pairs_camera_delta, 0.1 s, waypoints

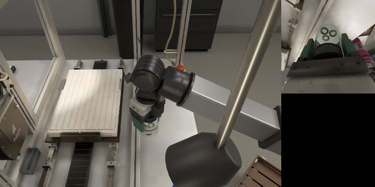R 22 77 688, 2 70 72, 71 -52 48, 65. Camera 654, -1 -70 -71

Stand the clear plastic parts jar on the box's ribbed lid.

position x=-49 y=-34 z=+21 rotation rx=-0.2 ry=+0.0 rz=+0.1 grip=-10
